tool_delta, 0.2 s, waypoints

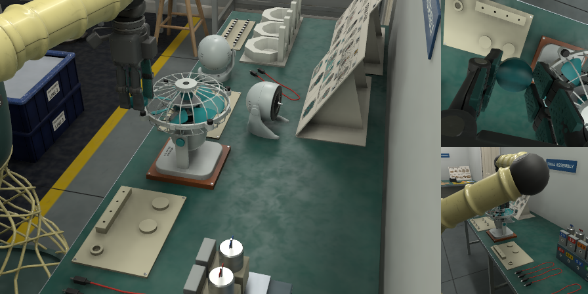R -178 557 988, 0 100 0, 26 0 96, 40. Base. Camera 844, 0 57 82, 100 1 0

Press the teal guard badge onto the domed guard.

R486546497499499500491 B500500500
